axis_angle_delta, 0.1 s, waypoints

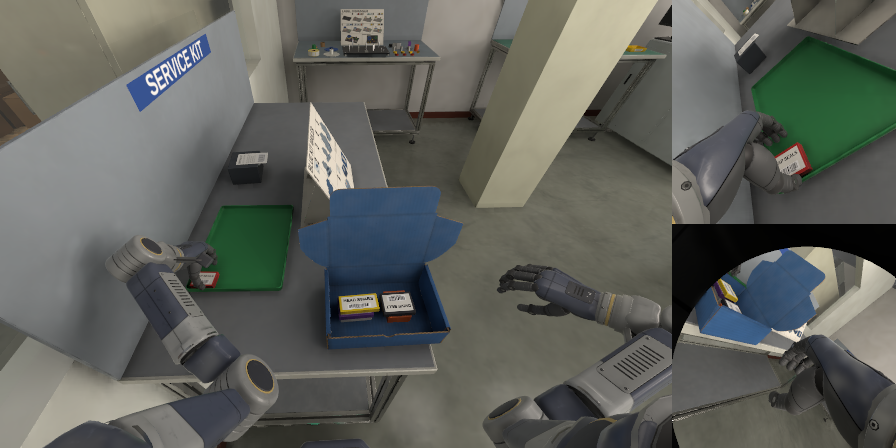R 401 -414 938, 41 27 -87, 57 67 48, 44, tips 15 18 125, 21 76 126, 4 77 126, -13 77 122, -27 79 109. L 541 320 881, 0 0 -100, -100 6 0, 62, tips 15 -8 124, 21 -85 126, 4 -85 125, -13 -85 122, -27 -87 109. Base. Camera 114 -5 1475, 71 -3 -71, -5 -100 0

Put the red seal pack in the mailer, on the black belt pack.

right position: 0.0 0.0 0.0; rotation: 0.07 0.71 -0.70 0.7; gripper: 4.4; thumb: 0.0 0.0 0.0; index: 0.0 0.0 0.0; middle: 0.0 -0.1 0.0; ring: 0.0 -0.1 0.0; little: 0.0 0.0 0.0
left position: 0.5 -0.1 0.1; rotation: 0.33 -0.93 0.14 0.1; gripper: 6.2; thumb: 0.0 0.0 0.0; index: 0.0 0.0 0.0; middle: 0.0 0.0 0.0; ring: 0.0 0.0 0.0; little: -0.1 0.0 0.0
base: 0.0 0.0 0.0
